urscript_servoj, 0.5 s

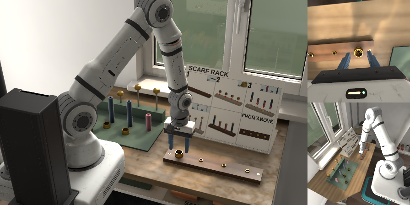R joints 35 43 125 0 12 -34, 399 -235 60, 0 0 -100, 1 100 0, 52. Torso joints 580. Base. Camera -860 -609 1038, 81 31 -51, 35 -94 -1
servoj([0.6056, 0.7481, 2.1877, -0.0050, 0.2051, -0.5890])
rq_move(134)
set_torso([0.580])
set_base([0.000, 0.000, 0.0000])

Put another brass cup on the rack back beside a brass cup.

servoj([0.4888, 0.6440, 2.2850, 0.1909, 0.1616, -0.6648])
set_base([0.000, 0.000, -0.0003])
